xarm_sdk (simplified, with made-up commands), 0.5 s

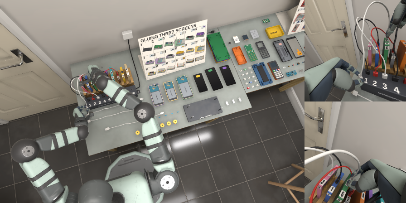R 690 26 199, 4 37 -93, 100 -6 2, 2, tips 12 28 105, 13 47 105, 5 38 53, -8 36 47. L 536 101 126, 44 -43 -79, -70 -71 0, 5, tips 13 -27 104, 14 -51 105, 5 -38 52, -8 -36 47. Base. Camera 181 -162 1253, 25 -9 -96, -28 -96 2
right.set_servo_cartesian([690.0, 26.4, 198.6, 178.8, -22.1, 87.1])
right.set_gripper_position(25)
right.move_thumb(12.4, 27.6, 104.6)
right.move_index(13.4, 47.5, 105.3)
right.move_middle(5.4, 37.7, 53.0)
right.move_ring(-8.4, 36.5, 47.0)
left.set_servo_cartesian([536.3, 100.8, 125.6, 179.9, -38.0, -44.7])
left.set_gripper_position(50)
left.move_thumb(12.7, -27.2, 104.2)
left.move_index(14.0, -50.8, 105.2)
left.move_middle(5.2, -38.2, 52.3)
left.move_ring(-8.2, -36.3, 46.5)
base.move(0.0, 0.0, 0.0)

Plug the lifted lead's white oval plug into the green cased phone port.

right.set_servo_cartesian([689.7, 27.3, 195.3, 178.8, -22.1, 87.0])
right.set_gripper_position(0)
right.move_thumb(13.4, 37.0, 102.1)
right.move_index(14.5, 38.4, 102.0)
right.move_ring(-8.4, 36.6, 47.1)
left.set_servo_cartesian([536.4, 100.8, 125.4, 179.9, -38.0, -44.7])
left.set_gripper_position(0)
left.move_thumb(14.4, -37.3, 101.1)
left.move_index(14.8, -40.7, 102.0)
left.move_ring(-8.2, -35.9, 46.8)
